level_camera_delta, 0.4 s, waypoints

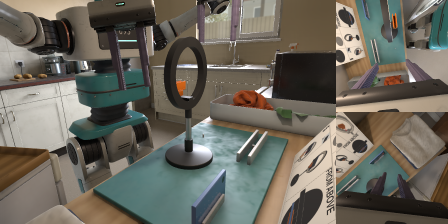R -73 64 435, 12 97 -22, -99 10 -7, 40. L 163 -31 732, 0 100 0, -81 0 59, 100. Base. Camera 1161, -1 29 96, 100 4 0

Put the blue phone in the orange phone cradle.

R498498503500500500500 L497498502500501500500 B497500500
